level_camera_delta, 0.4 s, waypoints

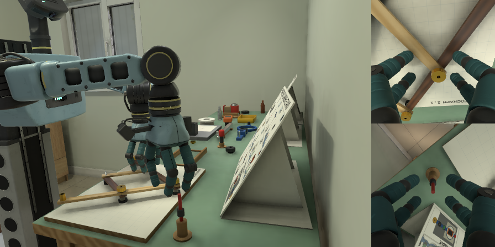R -42 212 485, 0 100 0, -54 0 84, 35, tips 19 -26 131, 19 26 131, -19 26 131, -19 -27 131. L -138 280 785, 0 100 0, 46 0 89, 53, tips 19 34 131, 19 -35 131, -19 -35 131, -19 35 131. Base. Camera 326, -1 20 98, 100 5 0

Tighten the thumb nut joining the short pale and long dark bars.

R500500500500500500499i500500500m500500500r500500500 L500501507500480500487t500494499i500507499m500507500r500493499 B500500500
